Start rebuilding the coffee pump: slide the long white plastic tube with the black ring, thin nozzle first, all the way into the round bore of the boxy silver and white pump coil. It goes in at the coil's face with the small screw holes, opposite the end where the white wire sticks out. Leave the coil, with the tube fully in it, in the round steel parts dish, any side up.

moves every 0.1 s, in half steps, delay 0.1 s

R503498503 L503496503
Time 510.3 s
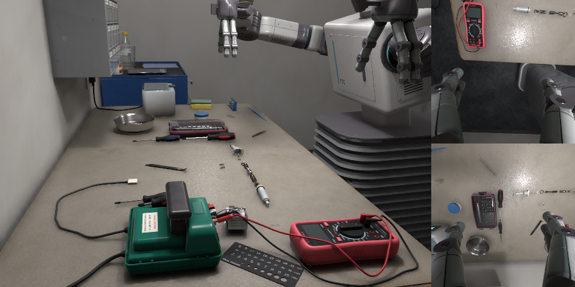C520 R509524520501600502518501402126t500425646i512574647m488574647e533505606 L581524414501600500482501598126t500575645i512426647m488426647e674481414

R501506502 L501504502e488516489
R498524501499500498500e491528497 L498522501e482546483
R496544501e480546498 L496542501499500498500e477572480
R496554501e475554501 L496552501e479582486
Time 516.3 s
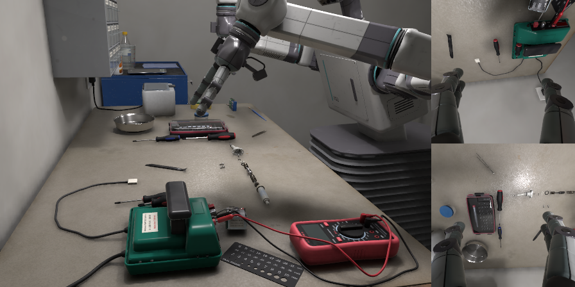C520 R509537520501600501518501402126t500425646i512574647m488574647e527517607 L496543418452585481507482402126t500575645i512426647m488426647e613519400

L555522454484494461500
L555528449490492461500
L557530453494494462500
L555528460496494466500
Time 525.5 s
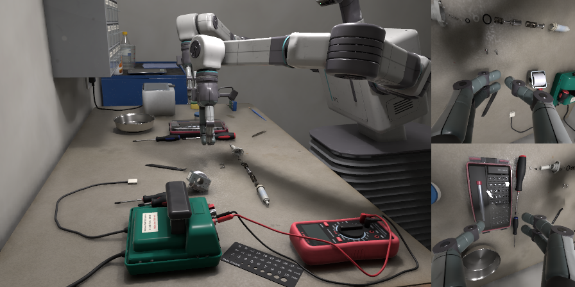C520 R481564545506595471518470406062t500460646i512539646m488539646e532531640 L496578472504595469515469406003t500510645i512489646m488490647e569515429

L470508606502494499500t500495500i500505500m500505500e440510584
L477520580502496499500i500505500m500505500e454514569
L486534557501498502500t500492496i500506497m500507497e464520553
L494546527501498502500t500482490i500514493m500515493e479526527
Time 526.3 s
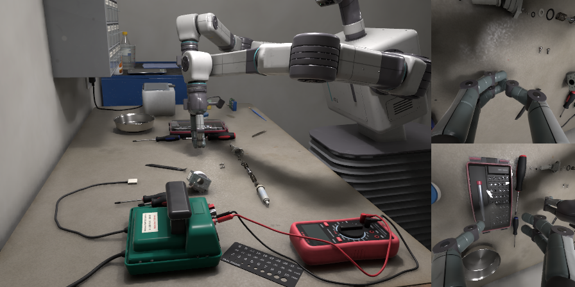C520 R481564545506595471518470406062t500460646i512539646m488539646e532531640 L490591491505595470518469407000t500500643i512498645m488498645e558521444

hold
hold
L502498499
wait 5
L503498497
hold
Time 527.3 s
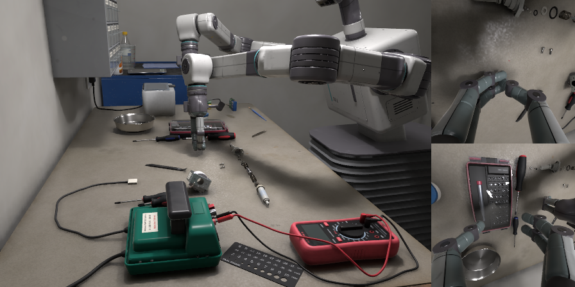C520 R481564545506595471518470406062t500460646i512539646m488539646e532531640 L490592490505595470518470406000t500500643i512498645m488498645e558522443

hold
hold
R503496497501498504500 L503480495503494501500t500484489i500512493m500513492
R503496495504494507500 L504464486503484503500t500505499i500493500m500493500
R502496493506490513500 L508448470505470511500t500528503i500473502m500475502
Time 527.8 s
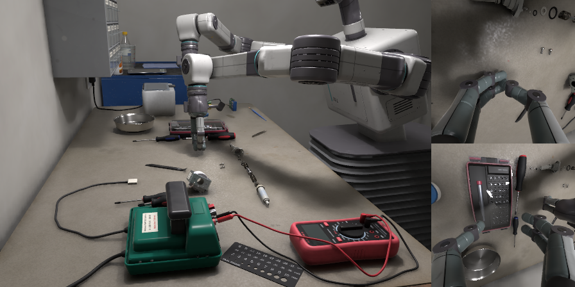C520 R481564545505596471519471406062t500460646i512539646m488539646e531531640 L490590490505596471521471407000t500500643i512497645m488498645e559521442

R501496489509488516500 L511446455504458520500t500534503i500468502m500469502e527480460
R502496487511484522500 L516456443503448529500t500532503i500472502m500472502e538478448
R503496484515478527500 L519472433498442534500t500518500i500484500m500482500
R503496482520476531500 L520484431499442538500
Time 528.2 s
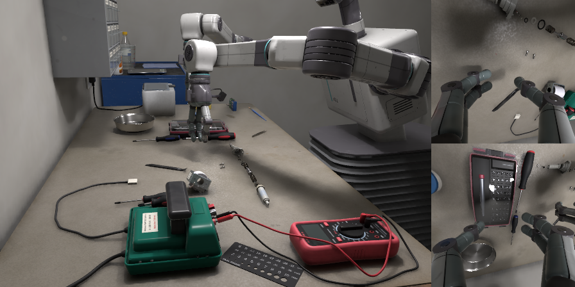C520 R481564543496597478532481407062t500460646i512539646m488539646e531529638 L492581480499597474553479418051t500535646i512466647m488467647e567516430

R500498481523474533500e492482473 L520488431500442540500
R500498481525472532500 L520486429502442541500
R501496483525470534500 L518484430505440542500e558508444
R501496483527472532500 L516482430507442544500e558508451
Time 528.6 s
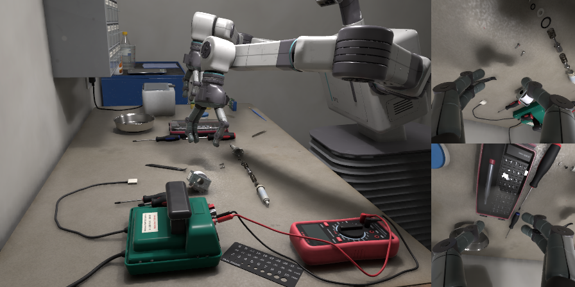C520 R480564539476597492551505414062t500460646i512539646m488539646e530525633 L495578465483594471585500448061t500540645i512461647m488461647e580517417

R503496482528474529500 L517484434511444543500e560516452
R502500485529476527500 L517488434513444542500e563522453
R502500485527478525500 L516490430515446541500e562528458
R500498487520482519500 L514496431513456536500e558524465
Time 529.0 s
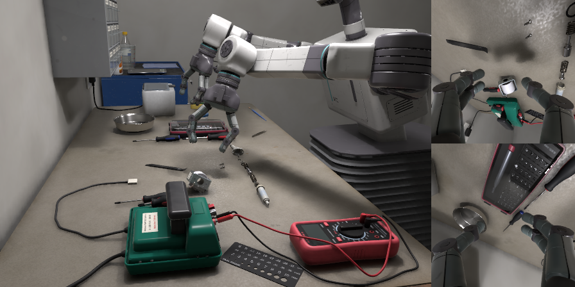C520 R479564536458590505562533429062t500460646i512539646m488539646e528522627 L498576451467589468594530486062t500540645i512461647m488461647e594521407

R501498491517486516500 L514504431511466528500
R503498497514492510500 L508508445508480519500
R503498497511494507500 L503510461503490510500
L500506481
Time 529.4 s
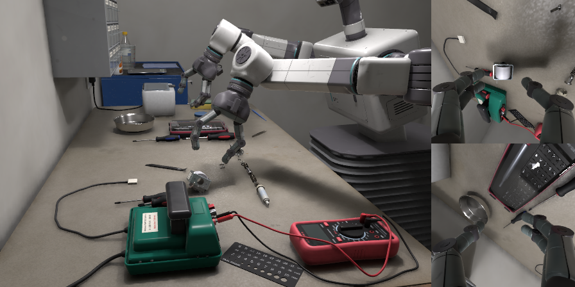C520 R479564534448585511564547439062t500460646i512539646m488539646e528520624 L500577438458585467588547509062t500540645i512461647m488461647e604525402

hold
R501496504
hold
hold
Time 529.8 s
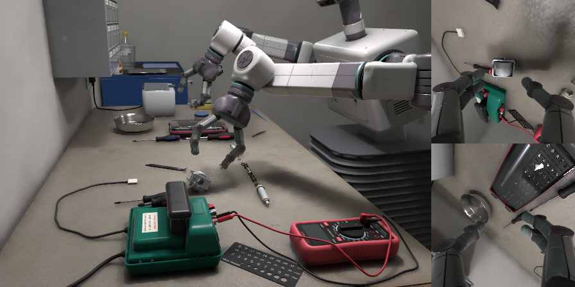C520 R479564534447584512564548441062t500460646i512539646m488539646e528520623 L499578436458584466587548509062t500540645i512461647m488461647e604526401

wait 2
L501496504
hold
L501496504
hold
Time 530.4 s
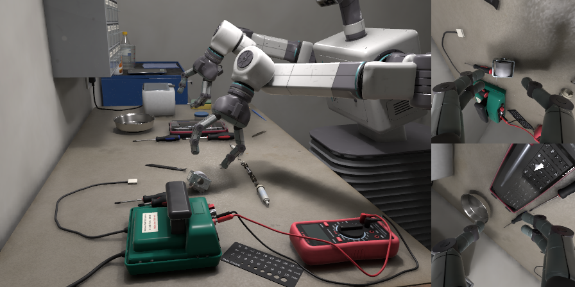C520 R479564534447584511564548440062t500460646i512539646m488539646e528520623 L499578436458584466588547509062t500540645i512461647m488461647e604526401

hold
L496508499
L491522497501498502500
L483536493
L480540489
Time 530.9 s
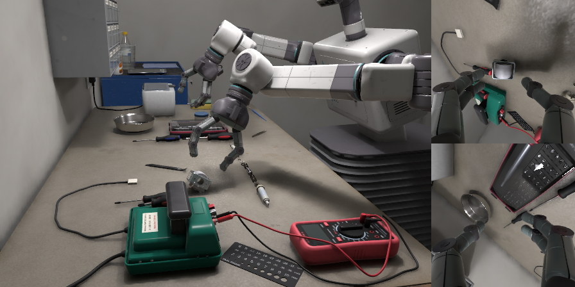C520 R479564534447584511564548440062t500460646i512539646m488539646e528520623 L498581436458584466587548510062t500540645i512461647m488461647e603527402

L482536489499500503500
L484528490
L491518492
L495508497500500500500
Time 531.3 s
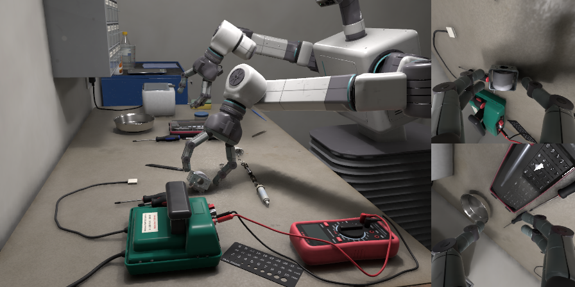C520 R479564534447584511564548440062t500460646i512539646m488539646e528520623 L494589433457584466587549510062t500540645i512461647m488461647e601529402

hold
L501498502
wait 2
Lt500495500i500505500m500505500
hold
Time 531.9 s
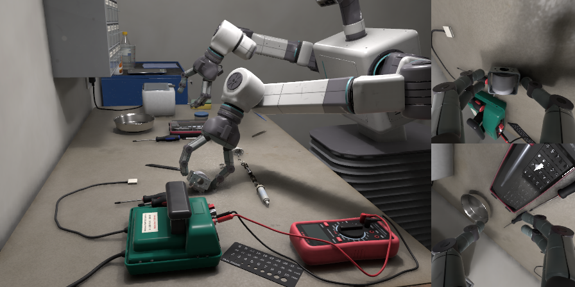C520 R479564534447584512564548440062t500460646i512539646m488539646e528520623 L493590433457584466587548510061t500539645i512461647m488461647e601530402

Lt500495500i500505500m500505500
Lt500495500i500505500m500505500
Lt500495500i500505500m500505500
Lt500495500i500505500m500505500
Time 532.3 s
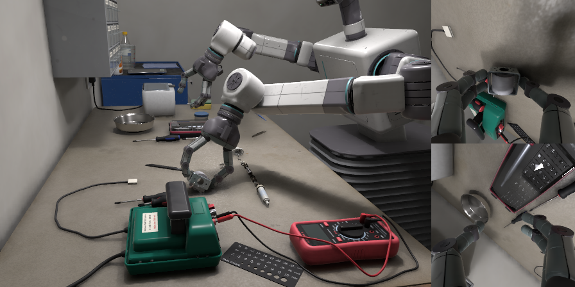C520 R479564534447584512564548440062t500460646i512539646m488539646e528520623 L493590433457584466587548510049t500533645i512468647m488467647e601530402

Lt500499500i500501500m500501500
Lt500488497i500509498m500509498
Lt500476492i500518495m500518495
Lt500468487i500525492m500525492
Lt500469488m500524493
Lt500469488i500525492m500525492
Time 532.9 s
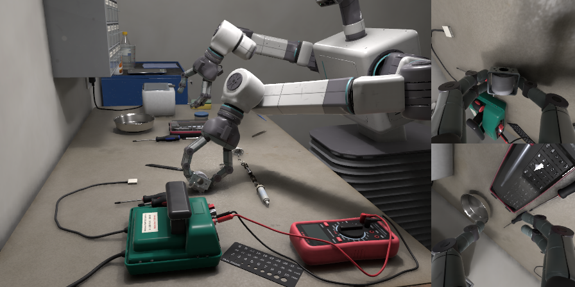C520 R479564534447584512564548440062t500460646i512539646m488539646e528520623 L493590433457584466587548510044t500530645i512470646m488469646e601530402

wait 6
L503492501
hold
hold
hold
L503492503
L503486503
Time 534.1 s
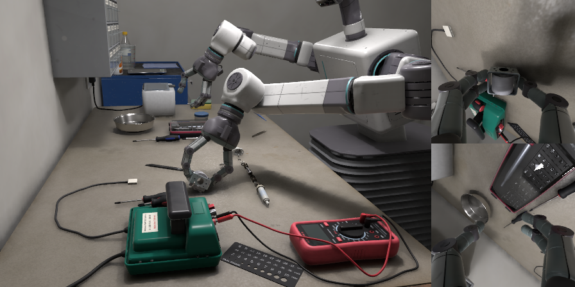C520 R479564534447584512564548440062t500460646i512539646m488539646e528520623 L493590433457584466587548510044t500530645i512470646m488469646e601530402

L503476503e495488504
L501468504
L501454510500502500500
L499450517499506498500
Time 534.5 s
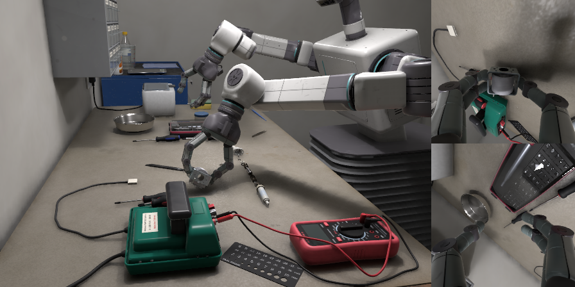C520 R479564534447584511564548440062t500460646i512539646m488539646e528520623 L493586433457584466587549510044t500530645i512470646m488469646e601527403

L496454535501514497500
L494462554501522497500
L495476577503532495500e474488512
L492488590503538495500e467486516
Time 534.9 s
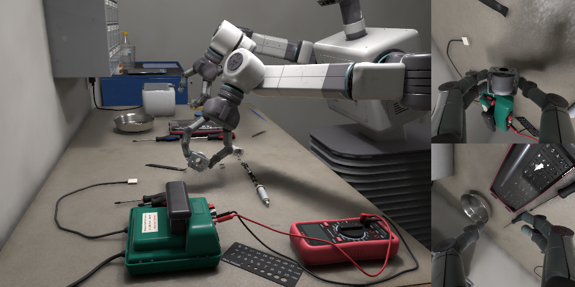C520 R479564534447584512564548440062t500460646i512539646m488539646e528520623 L492578441455585472588547500044t500530645i512470646m488469646e598525404

L492494595501540496500e467490516
L490490597502540499500e464492520
L492492597502540499500e466494519
L493494599501542502500e463496522
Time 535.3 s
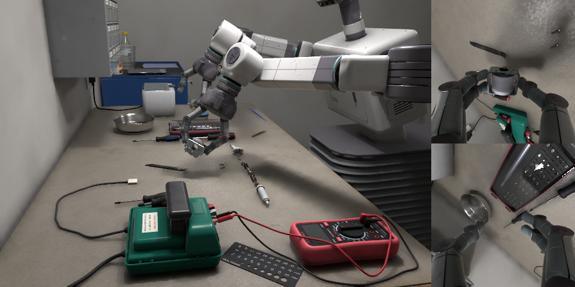C520 R479564534447584511564548440062t500460646i512539646m488539646e528520623 L490577461451586486586545476044t500530645i512470646m488469646e592523407

L493494599501542504500e462496525
L492496597501540504500
L489502587499536504500
L488510577500532506500
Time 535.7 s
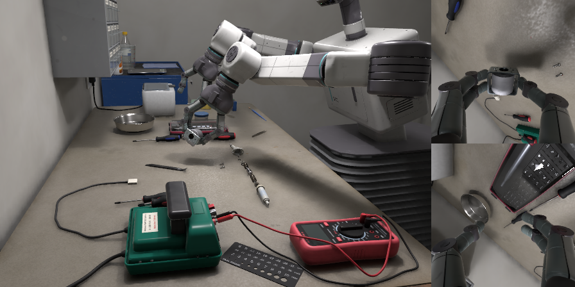C520 R479564534447584512564548440062t500460646i512539646m488539646e528520623 L488578481448585501575546452044t500530645i512470646m488469646e585522412

L494522561500526506500
L499530538501516504500e481514512
L502536518501508502500e489512505
L502534506
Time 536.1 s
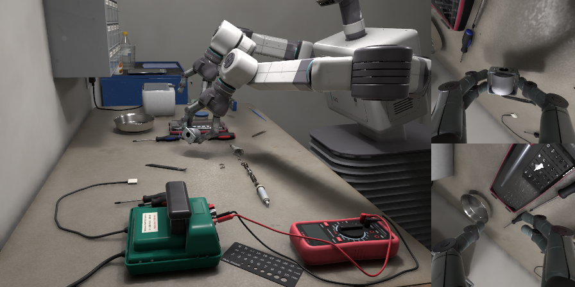C520 R479564534447584511564548440062t500460646i512539646m488539646e528520623 L486584492447584510565548441044t500530645i512470646m488469646e581525414

L503528501
L503516501
L503506501
L503500501
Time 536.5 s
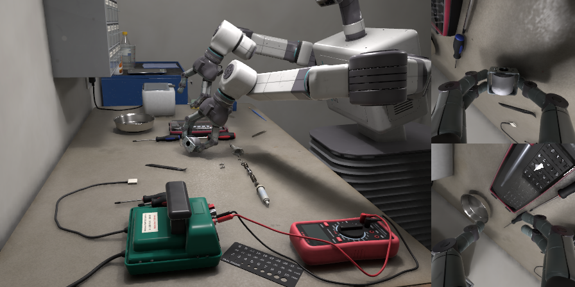C520 R479564534447584511564548440062t500460646i512539646m488539646e528520623 L486589492446584510564548441044t500530645i512470646m488469646e581527414

hold
hold
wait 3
L502496499
hold
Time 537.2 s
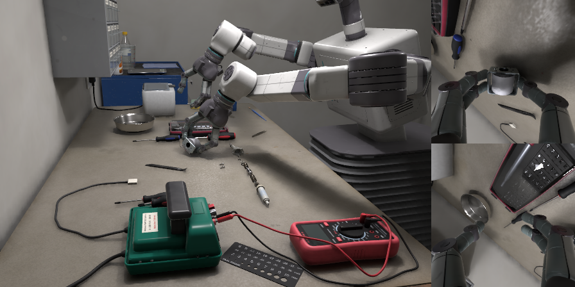C520 R479564534447584511564548440062t500460646i512539646m488539646e528520623 L486590492446584510565548441044t500530645i512470646m488469646e581527414

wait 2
L503496501t500476492i500519495m500519495
Lt500492498i500507499m500507499
Lt500501500i500499500m500499500
L503496501t500501500i500499500m500499500
Lt500501500i500498500m500498500
Lt500501500i500498500m500498500
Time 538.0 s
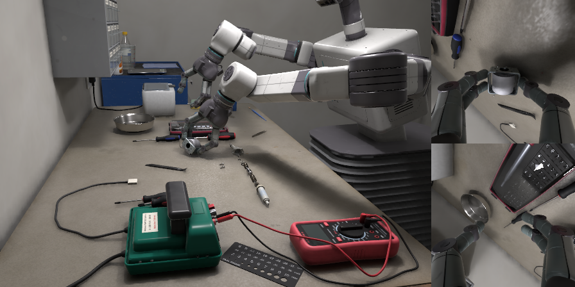C520 R479564534447584511564548440062t500460646i512539646m488539646e528520623 L486590492446584510564549441048t500533645i512468647m488468647e581527414

Lt500505500i500494500m500494500
Lt500507500i500494500m500494500
hold
Lt500503500
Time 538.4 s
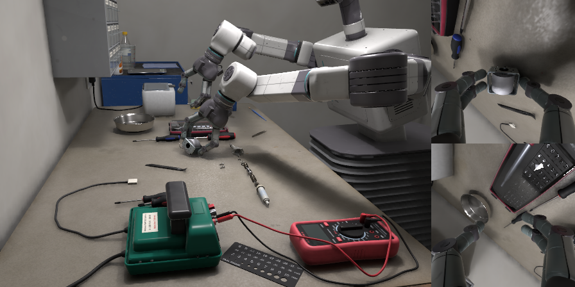C520 R479564534447584511564548440062t500460646i512539646m488539646e528520623 L486590492446584510564549441059t500538645i512463647m488462647e581527414

hold
Lt500501501
L503496501
L504492501t500502501
L510486499
L522468495t500501500
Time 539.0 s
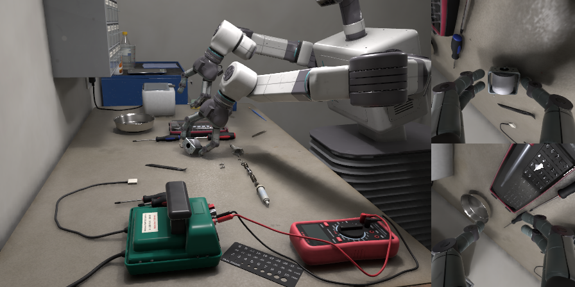C520 R479564534447584511564548440062t500460646i512539646m488539646e528520623 L486589492446584510565548441062t500540646i512462646m488461647e581527414

L534452487501498497500
R505498494 L547444469504490492500
R508500485 L555450447507482483500e548478473
R515506462 L560464423511472474500e556482470
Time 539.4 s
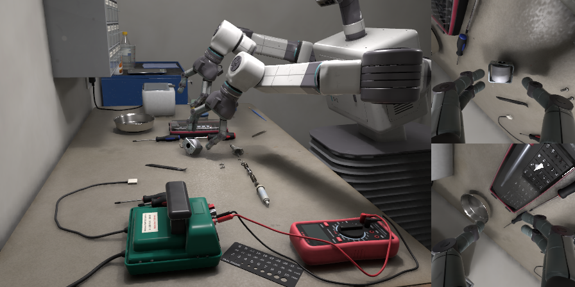C520 R479564534447584511564548440062t500460646i512539646m488539646e528520622 L494581487449585509569547445062t500541646i512462646m488461647e590524409

R523508438 L560478404513462467500t500499500e556490472
R532514413 L562490391512456465500e557500474
R537518398501500502500 L563496386510454464500e554504477
R540524391 L563498386507454462500e548506481
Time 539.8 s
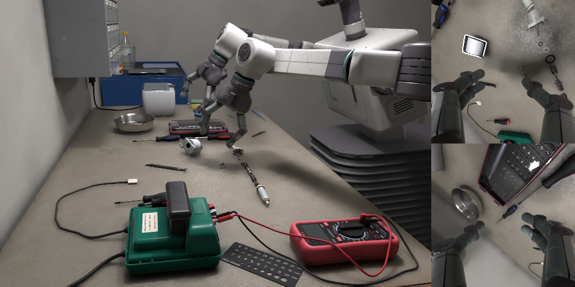C520 R484567519448584512564548440062t500460646i512539646m488539646e527520606 L507578467467594506589533470062t500540646i512462646m488461647e604523402

R539532396501500502500 L562498389503452463500e541504485
R534534408 L557496392500454466500e534502489
R533540423 L557498394499458469500e536508489
R523532447 L556502399499468475500e537510491
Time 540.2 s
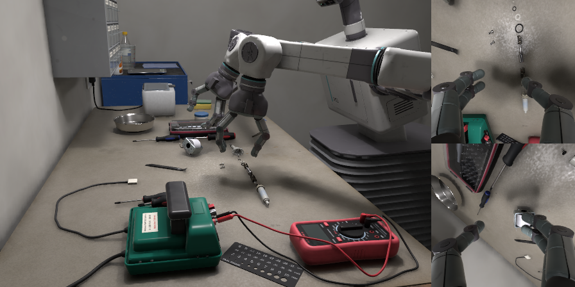C520 R491574498447584513564549441062t500460646i512539646m488539646e529524587 L520578444489599502599511502062t500540646i512462646m488461647e613524399

R517524466 L554508406497478482500
R508508485 L541510431
L528510456499496496500
R501498504 L512504479
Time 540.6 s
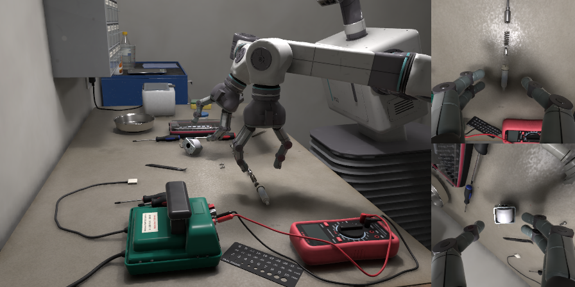C520 R494579491446584512563549441062t500460646i512539646m488539646e530526582 L529580426499600500599501514062t500540646i512462646m488461647e623528397

hold
L501496502498500501500
hold
hold
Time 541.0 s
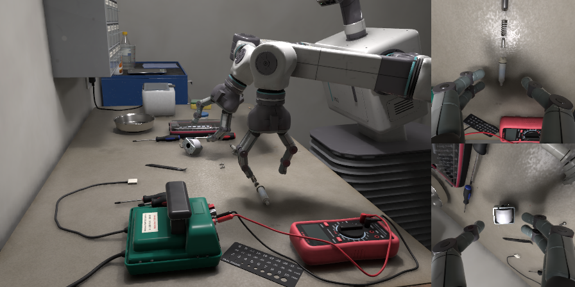C520 R494579491447584512564549441062t500460646i512539646m488539646e530526582 L530581425499600500599501515062t500540646i512462646m488461647e623528397

R492506500 L503510501t500497499i500503500m500503500
R481518500498502501500 L500524500500502500500t500492499i500508500m500508500
R471534503 L500542500t500488500i500512500m500512500
R470538503 L500552500500502500500t500488500i500512500m500512500
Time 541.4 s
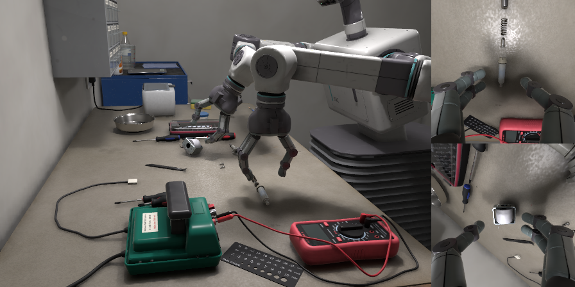C520 R491582491447584512563549440062t500460646i512539646m488539646e530528581 L530584424499600500599501514052t500535645i512466647m488466647e623529397

R473536506 L503548501t500497500i500503500m500503500
R481526506 L503536503t500487497i500510498m500510498
R489516505 L503520503t500497500i500503500m500504500
R495510504 L503510503t500490497i500508498m500508498
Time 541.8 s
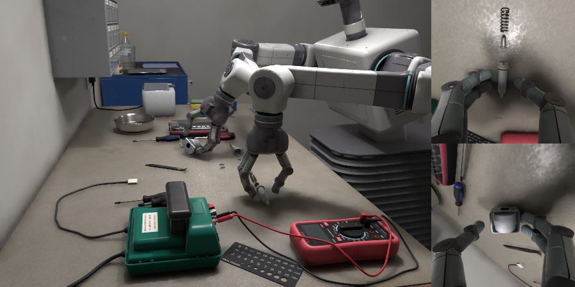C520 R486589492447584512563549440062t500460646i512539646m488539646e530531581 L530594424500600500599500514029t500523644i512477646m488476646e623531397

L503502501t500503501i500499501m500500501
hold
Lm500497501
Lm500497501
